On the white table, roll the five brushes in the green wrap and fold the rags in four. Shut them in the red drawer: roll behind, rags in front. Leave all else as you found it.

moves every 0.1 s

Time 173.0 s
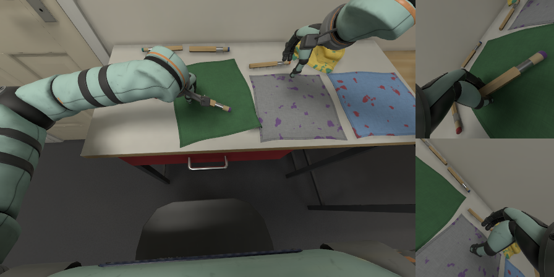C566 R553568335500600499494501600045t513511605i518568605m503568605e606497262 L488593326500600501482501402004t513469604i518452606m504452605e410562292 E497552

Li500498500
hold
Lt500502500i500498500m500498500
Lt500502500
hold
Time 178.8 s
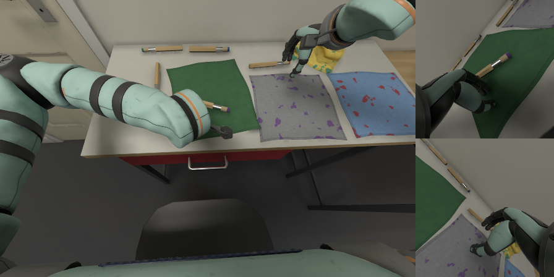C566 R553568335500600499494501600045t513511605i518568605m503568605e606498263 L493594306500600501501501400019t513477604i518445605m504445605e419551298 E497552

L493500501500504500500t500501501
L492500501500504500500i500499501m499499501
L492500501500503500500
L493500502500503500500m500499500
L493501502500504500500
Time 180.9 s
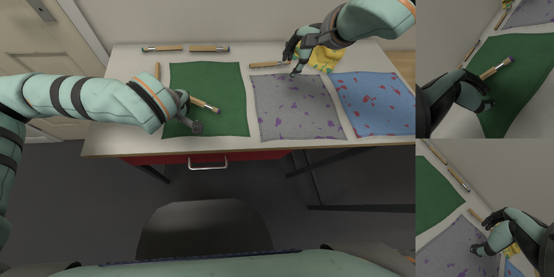C566 R553568335500600499494501600045t513511605i518568605m503568605e606497262 L485589309500600501484501401019t513476604i518445605m504444605e406555292 E497552

L503488505501504500500
L506492512501509500500m500498500
L508495515501511499500t500504500i500497500m500497500
L509496514502511499500m500497500
L509495513502511499500t500504500i500496500m500495500
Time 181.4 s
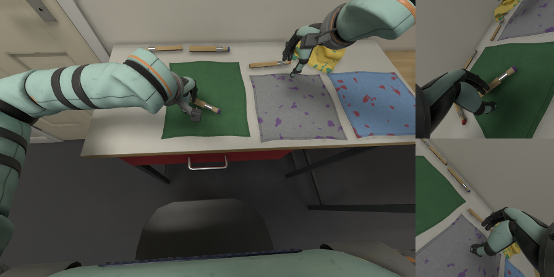C566 R553568335500600499494501600045t513511605i518568605m503568605e606497262 L489586316500600503467503406029t513481604i518440605m504440605e406557292 E497552

L508495513502510499500t500503500
L507499512502508499500
L507504511502507499500e504517497
L506506510503507499500
L505506509503506499500
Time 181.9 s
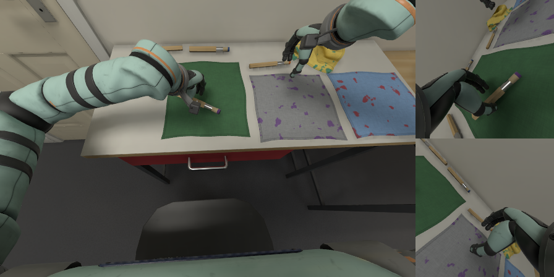C566 R553568335500600499494501600045t513511605i518568605m503568605e606497262 L493588323502600506453507412034t513484604i518438605m503437605e408564291 E497552

L503502505502504499500
hold
L499499499
hold
hold
hold
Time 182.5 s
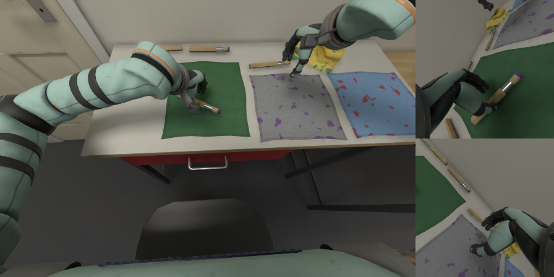C566 R553568335500600499494501600045t513511605i518568605m503568605e606498262 L493589324503600507451508413034t513484604i518438605m503437605e408565290 E497552

L500502499
L500505498
L499507498500499500500
L498507498
L499504498
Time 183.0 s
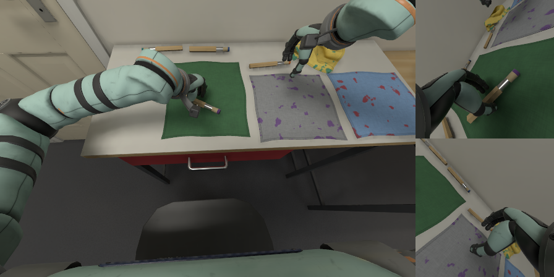C566 R553568335500600499494501600045t513511605i518568605m503568605e606497262 L493592324503600507452508413034t513484604i518438605m503437605e408568289 E497552

L499501498
L499501499
hold
hold
Lt500497500i500502500m500503500
Lt500495500i500508500m500508500
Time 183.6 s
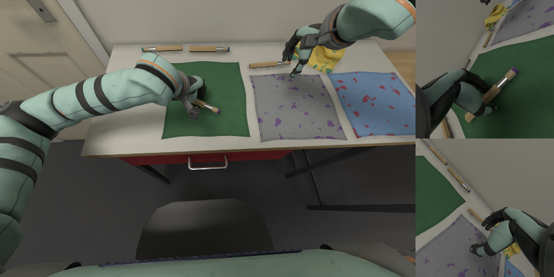C566 R553568335500600499494501600045t513511605i518568605m503568605e606497262 L493593324503600507452508413033t513483604i518438605m503438605e408568289 E497552

Lt500495500i500510500m500510500
Lt500496500i500505500m500505500
Lt500496500i500504500m500504500
Lt500496500
Lt500496500
Lt500499500
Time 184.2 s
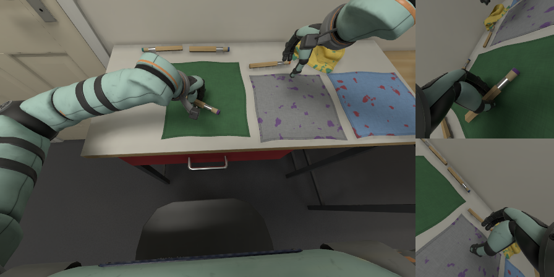C566 R553568335500600499494501600045t513511605i518568605m503568605e606498262 L493593324503600507452508413018t513477605i518447606m503447606e408568289 E497552

Lt500495499i500504499m500502499
Lt501493498i499506498m500503498
hold
Lt501492498i500506498m500504499
hold
Lt500492498
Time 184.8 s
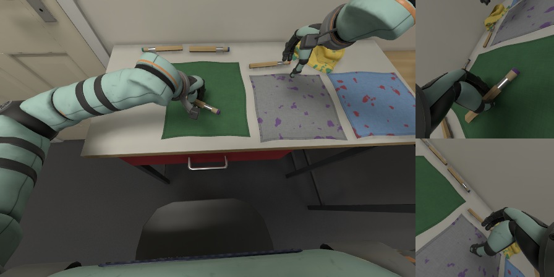C566 R553568335500600499494501600045t513511605i518568605m503568605e606497262 L493593324503600507452508413015t513476604i518448605m503448605e408568289 E497552

hold
hold
L499496498
L499493498
L499492499
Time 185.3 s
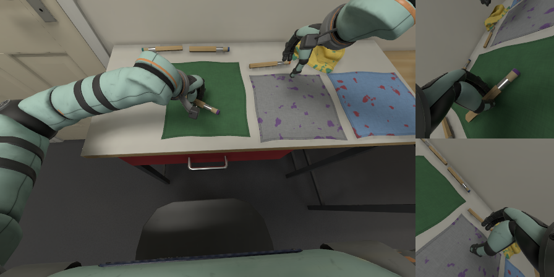C566 R553568335500600499494501600045t513511605i518568605m503568605e606497262 L493592323503600507452508413014t513475604i518449605m503448605e408568289 E497552

L499491499
L500491499
L500492499
L500495499
L500497499
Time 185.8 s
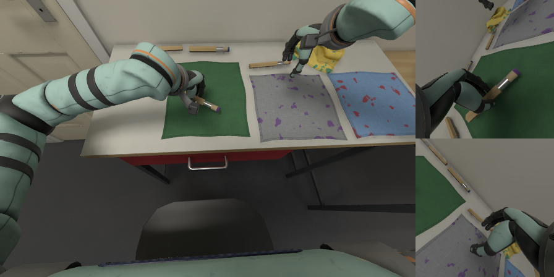C566 R553568335500600499494501600045t513511605i518568605m503568605e606497262 L493589323503600507452508413014t512475604i518449605m503448605e408565290 E497552

hold
hold
L502499498500494500500
L505499498500487500500
L507499498500485500500
L507499498500485500500
